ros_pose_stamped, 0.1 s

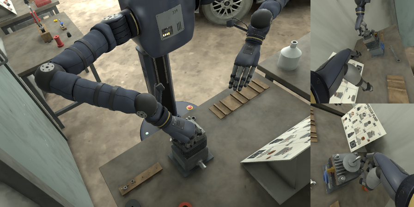R 523 -233 204, 0 0 -100, 71 71 0, 3, tips 12 35 104, 26 61 108, 7 45 70, -10 41 62, -21 41 56. L 439 76 248, 4 -19 -98, -47 87 -18, 96, tips 15 14 122, 21 -109 123, 4 -109 124, -13 -109 121, -28 -107 100. Base. Camera 896 -456 894, -63 25 -74, 52 84 -16
right_pose: {position: {x: 0.5230, y: -0.2331, z: 0.2035}, orientation: {x: -0.383, y: -0.924, z: -0.002, w: 0.000}}
right_gripper: {position: 0.0030}
right_thumb: {thumb_x: 0.0119, thumb_y: 0.0348, thumb_z: 0.1040}
right_index: {index_x: 0.0257, index_y: 0.0609, index_z: 0.1083}
right_middle: {middle_x: 0.0065, middle_y: 0.0447, middle_z: 0.0698}
right_ring: {ring_x: -0.0098, ring_y: 0.0413, ring_z: 0.0622}
right_little: {little_x: -0.0215, little_y: 0.0407, little_z: 0.0561}
left_pose: {position: {x: 0.4392, y: 0.0758, z: 0.2480}, orientation: {x: 0.241, y: -0.966, z: 0.095, w: 0.005}}
left_gripper: {position: 0.0960}
left_thumb: {thumb_x: 0.0153, thumb_y: 0.0144, thumb_z: 0.1217}
left_index: {index_x: 0.0213, index_y: -0.1085, index_z: 0.1231}
left_middle: {middle_x: 0.0037, middle_y: -0.1089, middle_z: 0.1239}
left_ring: {ring_x: -0.0128, ring_y: -0.1094, ring_z: 0.1208}
left_little: {little_x: -0.0279, little_y: -0.1068, little_z: 0.1000}
base: {forward: 0.0000, left: 0.0000, turn_left: 0.000}

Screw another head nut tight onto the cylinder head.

right_pose: {position: {x: 0.5237, y: -0.2344, z: 0.2012}, orientation: {x: -0.384, y: -0.924, z: -0.002, w: 0.000}}
right_gripper: {position: 0.0000}
right_thumb: {thumb_x: 0.0089, thumb_y: 0.0368, thumb_z: 0.1050}
right_index: {index_x: 0.0267, index_y: 0.0549, index_z: 0.1073}
right_middle: {middle_x: 0.0065, middle_y: 0.0446, middle_z: 0.0694}
right_ring: {ring_x: -0.0099, ring_y: 0.0414, ring_z: 0.0617}
right_little: {little_x: -0.0209, little_y: 0.0408, little_z: 0.0556}
left_pose: {position: {x: 0.4399, y: 0.0753, z: 0.2476}, orientation: {x: 0.241, y: -0.966, z: 0.095, w: 0.006}}
left_thumb: {thumb_x: 0.0154, thumb_y: 0.0145, thumb_z: 0.1217}
left_index: {index_x: 0.0214, index_y: -0.1085, index_z: 0.1232}
left_ring: {ring_x: -0.0128, ring_y: -0.1096, ring_z: 0.1207}
left_little: {little_x: -0.0281, little_y: -0.1072, little_z: 0.0994}
